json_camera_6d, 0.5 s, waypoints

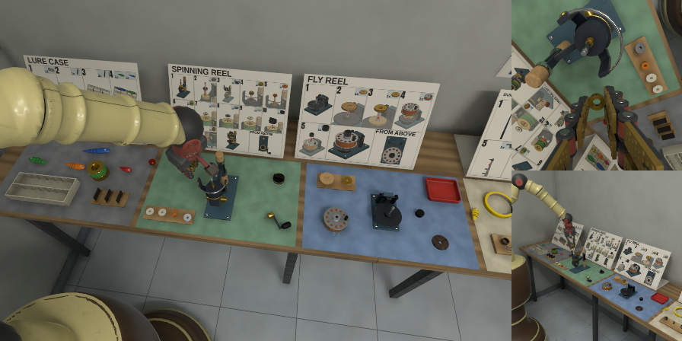R -184 -10 874, -14 27 95, -61 73 -30, 20. Base. Camera 932, -2 -55 -84
{"arm": {"position": [-0.184, -0.010, 0.874], "rotation": [0.777, 0.626, -0.060, -0.612, 0.731, -0.301], "gripper": 0.020}, "base": [0.000, 0.000, 0.000]}

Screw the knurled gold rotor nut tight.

{"arm": {"position": [-0.146, 0.001, 0.841], "rotation": [0.963, -0.210, 0.172, 0.263, 0.873, -0.411], "gripper": 0.011}, "base": [0.000, 0.000, 0.000]}
